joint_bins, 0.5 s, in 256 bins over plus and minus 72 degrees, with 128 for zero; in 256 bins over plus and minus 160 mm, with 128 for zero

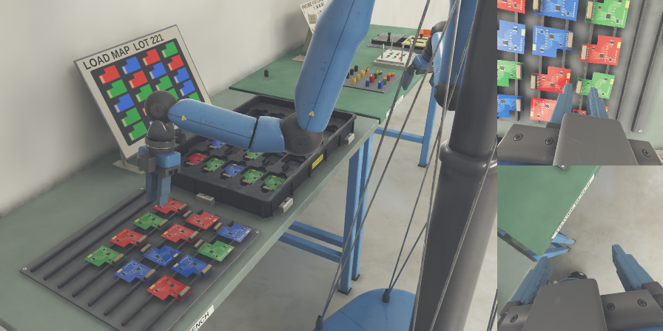R joints 51 -11 121 10 -86 -23, 341 -471 116, 39 -20 -90, -45 -89 0, 94. L joints 45 9 99 -13 -100 58, 353 559 99, -7 24 -97, 96 28 0, 25. Torso joints 799. Base. Camera -523 932 729, 69 -51 -51, -62 -79 -4

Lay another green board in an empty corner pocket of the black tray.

127 127 129 128 128 129 255 128 127 120 129 136 130 67 128 128 128 128
